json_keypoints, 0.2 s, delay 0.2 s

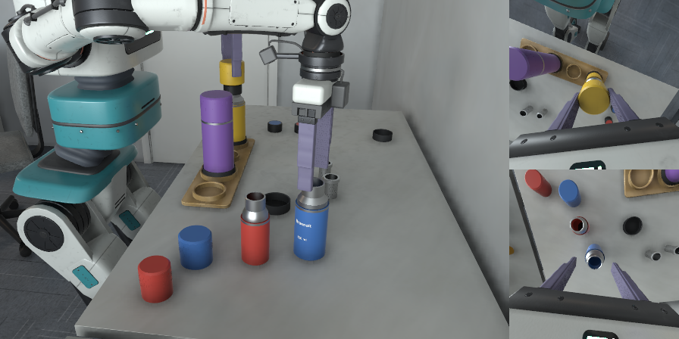R 542 -271 169, 0 0 -100, 25 97 0, 86. L 297 213 230, 0 0 -100, -51 86 0, 67. Base. Camera 552 -970 501, -15 89 -43, 99 16 0
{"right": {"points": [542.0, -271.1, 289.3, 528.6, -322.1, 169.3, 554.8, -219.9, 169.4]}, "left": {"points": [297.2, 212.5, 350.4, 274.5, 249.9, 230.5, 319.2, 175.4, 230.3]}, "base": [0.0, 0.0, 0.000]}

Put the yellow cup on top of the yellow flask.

{"right": {"points": [543.3, -267.4, 219.5, 530.3, -318.5, 99.4, 555.7, -216.0, 99.5]}, "left": {"points": [297.3, 212.4, 313.0, 277.1, 245.6, 193.0, 316.8, 179.5, 192.9]}, "base": [-0.1, 0.0, 0.000]}
